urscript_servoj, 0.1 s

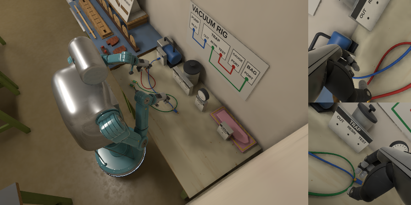R joints 20 5 -30 144 -12 -115 24, 396 -126 103, 7 0 -100, 100 0 7, 34, tips 15 23 124, 21 71 125, 4 71 125. L joints 33 33 -36 134 16 -103 34, 443 191 72, 4 18 -98, -98 18 -1, 14, tips 17 -26 107, 17 -68 108, 6 -43 74. Torso joints 275. Base. Camera 114 -662 1179, 20 46 -87, 87 -50 -6
servoj([0.3544, 0.0936, -0.5295, 2.5106, -0.2018, -2.0089, 0.4229]) # right
rq_move(166) # right
set_thumb([0.015, 0.023, 0.124]) # right
set_index([0.021, 0.071, 0.125]) # right
set_middle([0.004, 0.071, 0.125]) # right
servoj([0.5800, 0.5823, -0.6306, 2.3412, 0.2714, -1.7968, 0.5850]) # left
rq_move(218) # left
set_thumb([0.017, -0.026, 0.107]) # left
set_index([0.017, -0.068, 0.108]) # left
set_middle([0.006, -0.043, 0.074]) # left
set_torso([0.275])
set_base([0.000, 0.000, 0.0000])

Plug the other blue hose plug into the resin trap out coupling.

set_thumb([0.015, 0.022, 0.124]) # right
set_middle([0.004, 0.071, 0.126]) # right
servoj([0.5747, 0.5326, -0.6669, 2.3618, 0.1716, -1.9027, 0.6747]) # left
set_index([0.017, -0.067, 0.108]) # left
